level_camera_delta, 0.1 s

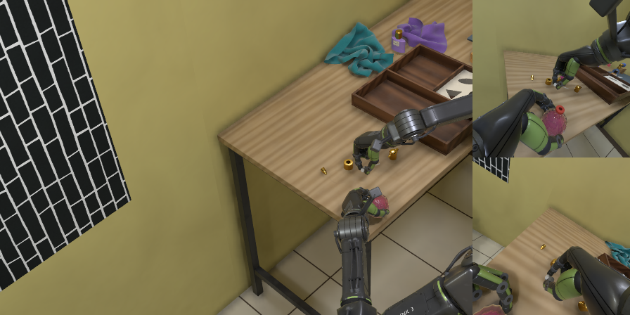R 185 1426 1398, -11 99 -10, -67 0 74, 0, tips 16 37 124, 16 60 125, 7 45 64, -10 42 58, -22 41 52. L 202 1449 1285, 66 62 42, 54 0 -84, 49, tips 15 -14 124, 24 -77 125, 6 -80 125, -10 -43 56, -22 -42 51. Base. Camera 1484, -8 69 72, 99 12 0

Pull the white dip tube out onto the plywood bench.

R497515502508500491500t501507498i501493498m500500500r500499500l500500500 L500500500500500500485t502472494i499513498m500514497r500500500l501501501 B500500500
